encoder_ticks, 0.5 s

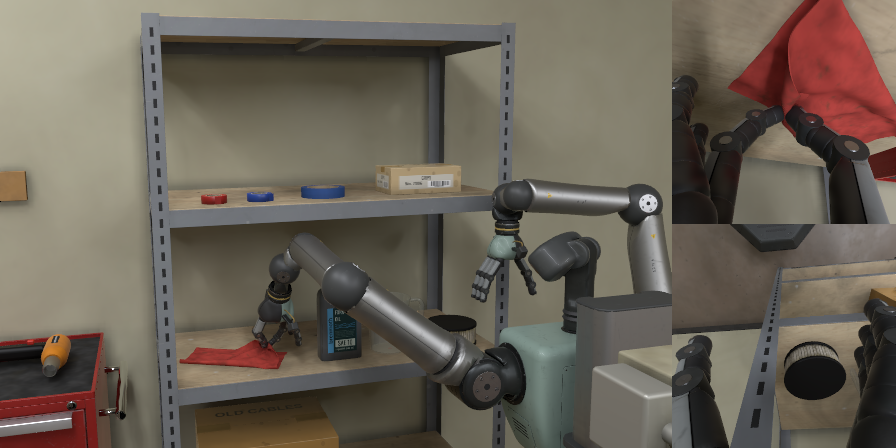R joints 169 3 -105 91 -85 78 80, 303 36 189, 0 0 -100, 0 100 0, 126, tips 0 -75 145, 23 74 147, 0 74 147, -23 74 147. L joints -1 128 3 89 -65 28 31, 519 600 50, 41 12 -90, -27 96 0, 0, tips 0 10 146, 23 -78 145, 0 -6 148, -23 -78 145. Torso joints 505. Camera -1202 902 623, 95 -27 -15, -27 -96 -1
3969,2080,851,3081,1083,2941,2958,126,0,-75,145,23,74,147,0,74,147,-23,74,147,2035,3504,2087,3058,1308,2363,2396,0,0,10,146,23,-78,145,0,-6,148,-23,-78,145,505

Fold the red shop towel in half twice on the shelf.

3969,2080,852,3081,1083,2941,2958,126,0,-75,145,23,74,147,0,74,147,-23,74,147,1943,3535,2102,3006,1319,2431,2347,1,0,-19,129,23,-78,145,0,35,118,-23,-78,145,505
